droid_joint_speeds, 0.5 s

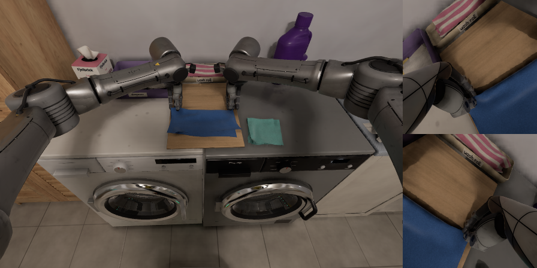R joints 77 38 -80 80 74 -72 61, 732 -119 32, -40 0 -91, 91 0 -40, 0, tips 19 49 131, 25 58 135, 6 59 134, -11 55 132. L joints 70 32 -66 79 64 -82 58, 728 96 33, -41 0 -91, -91 0 41, 0, tips 18 -48 132, 24 -62 135, 7 -61 135, -11 -57 131. Torso joints 708. Base. Head 0 49. Camera 136 0 554, 65 0 -76, 0 -100 0

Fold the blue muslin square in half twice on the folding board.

[0.00, -0.02, 0.00, -0.04, 0.00, 0.00, -0.02, 1.00, 0.000, 0.000, 0.000, 0.000, 0.000, 0.000, 0.000, 0.000, 0.000, 0.000, 0.000, 0.000, 0.00, 0.00, 0.00, -0.02, 0.00, 0.00, -0.01, 1.00, 0.000, 0.000, 0.000, 0.000, 0.000, 0.000, 0.000, 0.000, 0.000, 0.000, 0.000, 0.000, 0.000, 0.000, 0.000, 0.000, 0.00, 0.00]
